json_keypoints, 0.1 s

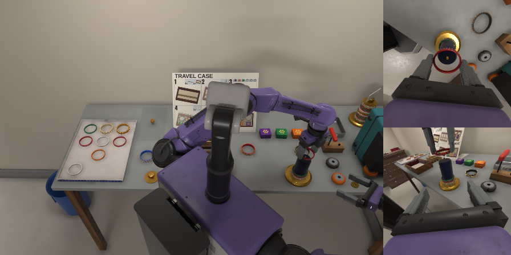R 584 -180 877, -8 98 -21, 100 8 0, 94. L 567 1 927, -1 1 -100, 97 -26 -1, 66. Base. Camera -271 -296 1858, 44 55 -71, 76 -65 -2
{"right": {"points": [593.5, -296.5, 901.3, 527.1, -184.2, 876.6, 640.7, -174.9, 876.5]}, "left": {"points": [568.3, 0.2, 1046.9, 608.9, -10.0, 926.5, 525.8, 12.2, 927.4]}, "base": [0.0, 0.0, 0.000]}

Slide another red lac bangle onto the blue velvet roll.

{"right": {"points": [592.9, -295.9, 901.7, 526.4, -183.6, 876.9, 640.0, -174.2, 876.8]}, "left": {"points": [567.1, -1.4, 1028.8, 607.5, -12.1, 908.7, 526.2, 9.8, 908.9]}, "base": [0.1, 0.0, 0.000]}
